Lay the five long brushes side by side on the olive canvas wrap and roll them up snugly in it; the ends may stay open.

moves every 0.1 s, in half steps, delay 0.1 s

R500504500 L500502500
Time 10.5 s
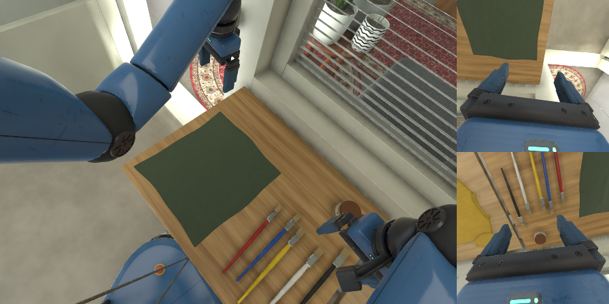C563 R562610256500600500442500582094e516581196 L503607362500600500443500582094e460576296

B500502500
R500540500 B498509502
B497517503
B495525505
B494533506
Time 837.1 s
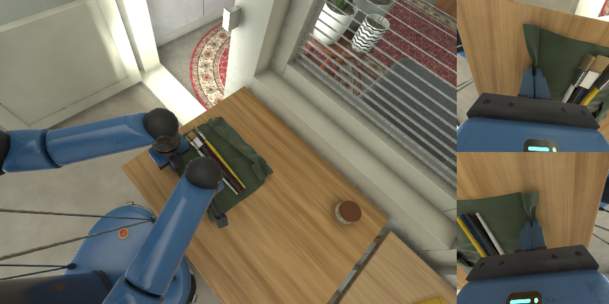C563 R497668293499600500423500436003e462610222 L473667322500600500577499563006e396610301

hold
L498544499
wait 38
R498540499 L497542501
R498538499501500498500 L497540501497500501516
R500534500 L498538499
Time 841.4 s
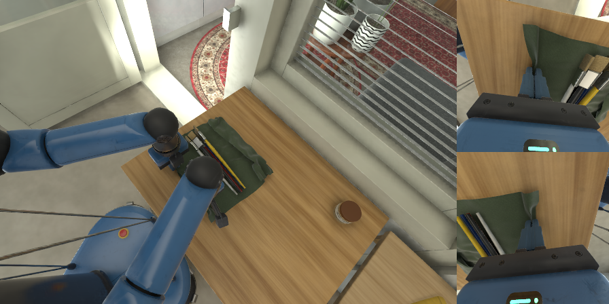C563 R497668293499600500423499436002e462610222 L473667322500600500577500563006e396610301

R500532500 L500536500
L500534500
L500532500
hold
hold
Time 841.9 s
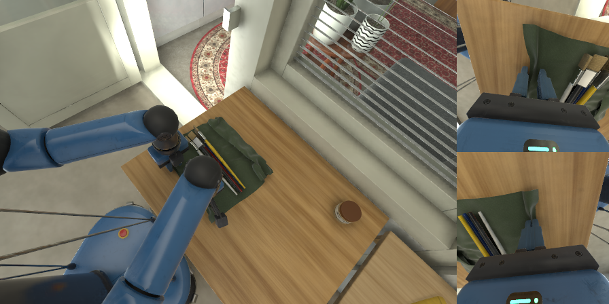C563 R497667293500600500423500436002e462610222 L473666322500600499577500563022e396610301

hold
L500528500
L501516503
L507508509
L513504516
L521504523
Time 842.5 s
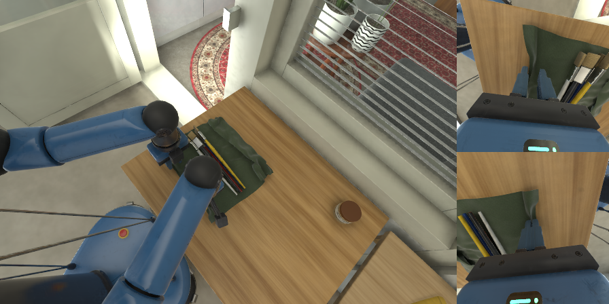C563 R497667293500600500423500436002e462610222 L474661323500600499577500563022e397610302

L527508530
L537514538
L541520544
L544528547
L544534547
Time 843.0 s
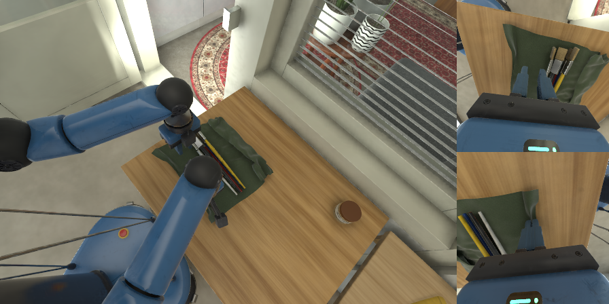C563 R497667293500600500423500436002e462610222 L482653332500600499577501563022e407608306

L541540544
L535548537
L527552525
L519554518
L511552511
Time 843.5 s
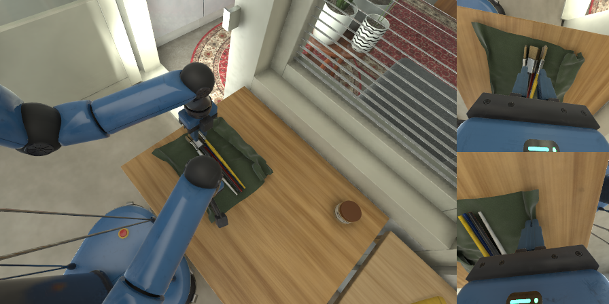C563 R497667293500600500423500436002e462610222 L492654342500600499577501563022e419605312

L506550507
L503546503
hold
hold
hold
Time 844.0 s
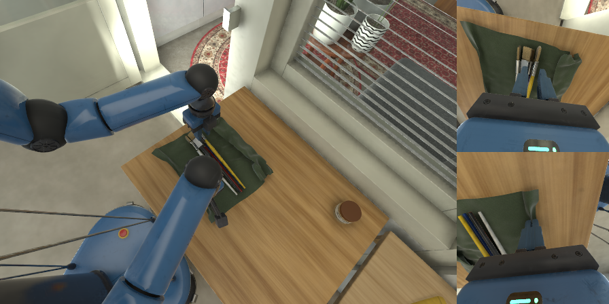C563 R497667293500600500423500436002e462610222 L494657344500600499577501563022e421604313

L496548499
L494554500
L494556500
L494556500
L494550498
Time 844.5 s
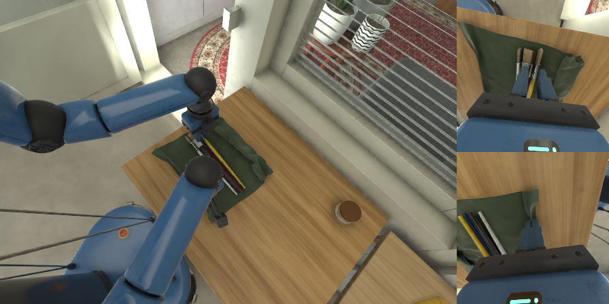C563 R497667293500600500423500436002e462610222 L493660344500600499577501563022e420604313

L493544495
L492540493
L492540493
L492540493
L492538493
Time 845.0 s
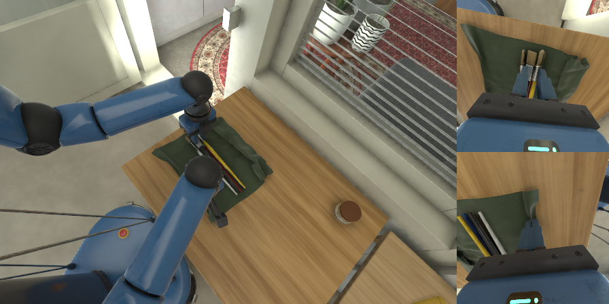C563 R497667293500600500423500436002e462610222 L491661343500600499577501563022e418605312

L493536495
L495534496
L497526497
L497522497
L497528497
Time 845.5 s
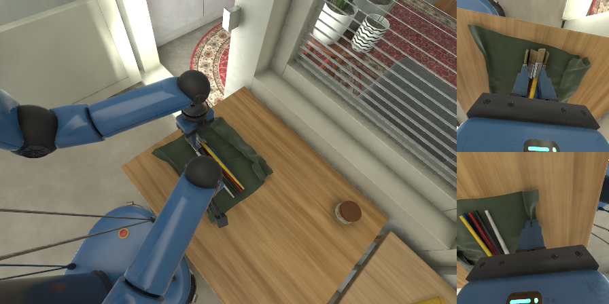C563 R497667293500600500423500436002e462610222 L490658342500600499577500563022e416606311

hold
hold
hold
L493532491500500500505
L482526480500500500504
L471528465
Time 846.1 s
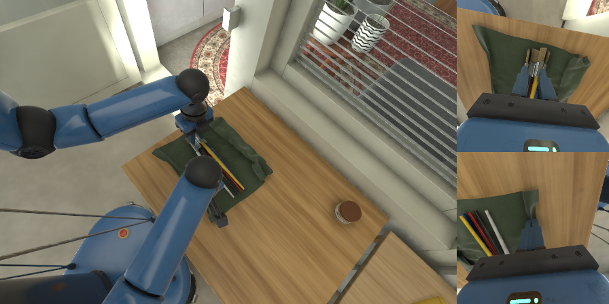C563 R497667293500600500423500436002e462610222 L489657341500600499577501563022e415606310

L460532454500500500506
L454542448
L455552450500500500504
L460560454
L466562461
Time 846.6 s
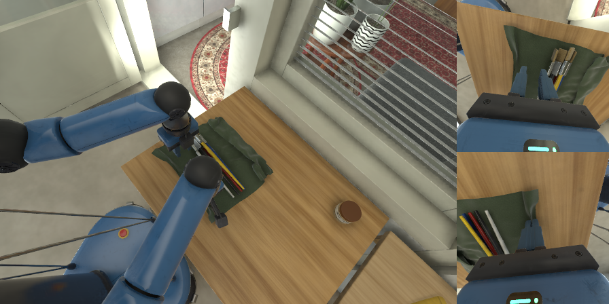C563 R497667293500600500423500436002e462610222 L479656329500600500577500563026e403609304

L475560471
L483556483
L492548493
L497542497
hold
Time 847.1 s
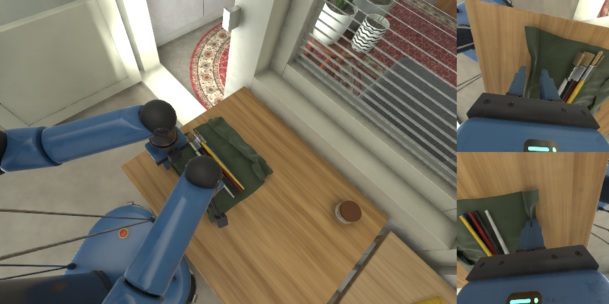C563 R497667293500600500423500436002e462610222 L472661322500600500577500563030e395610301

L500540500
hold
L500540500500500500503
L500546500
L501554503500500500496
L501560503
